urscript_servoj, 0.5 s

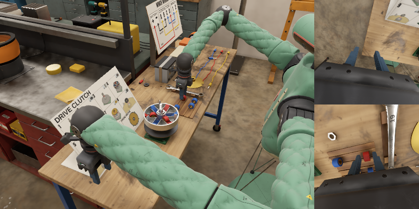R joints 108 28 -103 118 -78 79 -93, 611 27 38, 0 0 -100, 0 -100 0, 34. L joints -1 104 12 97 105 -98 10, 612 724 198, 0 0 -100, 0 -100 0, 46. Torso joints 505. Base. Camera 253 1045 807, 36 -70 -61, -90 -44 -2
servoj([1.8888, 0.4907, -1.8002, 2.0651, -1.3630, 1.3738, -1.6172]) # right
rq_move(176) # right
servoj([-0.0233, 1.8180, 0.2028, 1.6893, 1.8358, -1.7040, 0.1675]) # left
rq_move(148) # left
set_torso([0.505])
set_base([0.000, 0.000, 0.0000])

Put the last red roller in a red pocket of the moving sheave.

servoj([1.8927, 0.4901, -1.8096, 2.0679, -1.3671, 1.3608, -1.6158]) # right
rq_move(255) # right
servoj([-0.0238, 1.8172, 0.2022, 1.6898, 1.8350, -1.7031, 0.1676]) # left
set_torso([0.506])
set_base([0.000, 0.000, -0.0002])
